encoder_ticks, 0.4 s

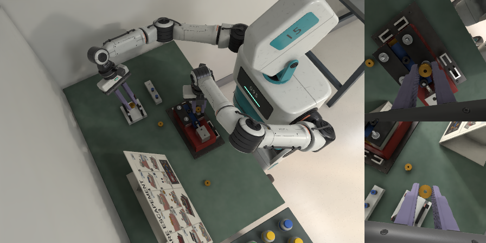R joints 89 41 -71 56 107 -106 -90, 545 -269 1002, -16 43 -89, 94 35 0, 25. L joints 119 -11 -102 93 -61 72 160, 298 -128 963, 0 0 -100, -89 45 0, 25. Torso joints 338. Base. Camera 632 372 2118, -19 -38 -91, -88 48 -1
3056,2510,1239,2681,3264,845,1028,25,3401,1919,886,3109,1349,2872,3873,25,338,0,0,2048

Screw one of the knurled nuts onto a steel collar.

3056,2510,1239,2681,3264,845,1028,0,3401,1920,884,3115,1347,2869,3877,0,338,0,0,2048
